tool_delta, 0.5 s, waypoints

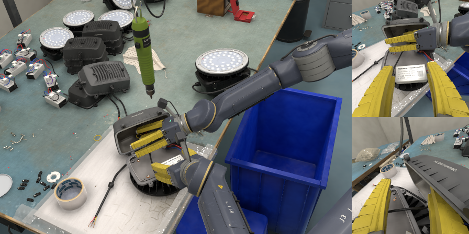R -192 888 827, -94 33 -9, 4 36 93, 88. L -79 863 717, -40 57 71, 87 0 49, 77. Camera 964, -5 69 72, 100 8 0

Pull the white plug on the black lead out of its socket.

R497502501500500502501 L488504483501500499478
